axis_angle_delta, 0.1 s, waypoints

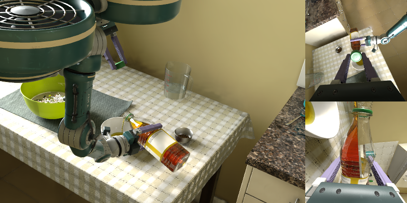R 349 -240 111, 95 -29 -12, 5 -23 97, 76. L 324 -86 346, 0 -57 -82, -96 23 -16, 35. Camera -637 -774 924, 75 42 -52, 54 -84 10

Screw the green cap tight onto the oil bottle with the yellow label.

right position: 0.2 0.3 0.9; rotation: 0.99 -0.13 0.00 6.5; gripper: 6.6
left position: 0.0 0.0 0.1; rotation: -0.45 -0.87 -0.17 0.3; gripper: 0.0
